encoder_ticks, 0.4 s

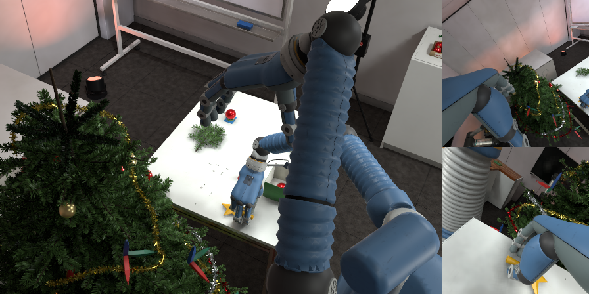R joints 87 51 42 55 -15 -63 -123, 616 -559 27, 0 0 -100, -1 100 0, 36, tips 27 44 198, 42 106 200, 11 106 199, -18 65 106. L joints 163 3 87 52 120 110 -126, 414 -44 1031, 0 0 -100, -100 0 0, 154, tips 26 17 196, 37 -167 199, 7 -168 200, -22 -169 194. Torso joints 605. Camera 84 728 1758, 34 -64 -69, -87 -50 4
3040,2629,2523,2672,1879,1329,650,36,27,44,198,42,106,200,11,106,199,-18,65,106,3900,2084,3036,2643,3412,3301,609,154,26,17,196,37,-167,199,7,-168,200,-22,-169,194,605

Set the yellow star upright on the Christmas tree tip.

3040,2629,2522,2673,1878,1332,650,26,27,49,198,42,101,200,11,100,199,-18,65,106,3900,2084,3036,2642,3412,3301,609,154,26,17,196,37,-167,199,7,-168,200,-22,-169,194,605
